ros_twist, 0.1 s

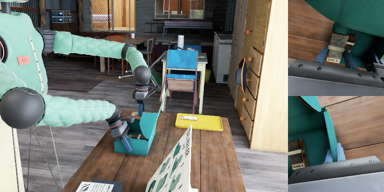R 696 -76 29, 47 1 -88, 4 -100 0, 9. L 699 137 129, -1 0 -100, 5 -100 0, 49. Base. Camera 1017 -1161 646, -22 93 -30, 97 23 1

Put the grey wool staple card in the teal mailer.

right_twist: {linear: {x: 0.001, y: -0.005, z: -0.001}, angular: {x: 0.00, y: 0.00, z: 0.00}}
right_gripper: {position: 0.000}
left_twist: {linear: {x: -0.011, y: -0.181, z: -0.088}, angular: {x: -0.02, y: -0.02, z: -0.05}}
left_gripper: {position: 0.041}
cmd_vel: {linear: {x: 0.000, y: 0.000}, angular: {z: 0.00}}
